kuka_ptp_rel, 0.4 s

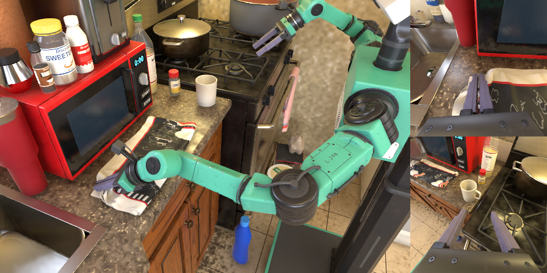R joints 142 96 -114 124 -83 66 5, 440 -215 188, 69 34 -64, 44 -90 0, 59. L joints 54 62 -60 77 44 -33 -139, 676 451 19, 83 12 -55, 17 -98 4, 3. Torso joints 709. Camera 202 842 622, 31 -72 -62, -92 -39 0

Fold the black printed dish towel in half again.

L: PTP_REL {A1 2.21, A2 -3.07, A3 -0.58, A4 -4.40, A5 1.58, A6 0.05, A7 -2.96}
L: GRIP(0.0)
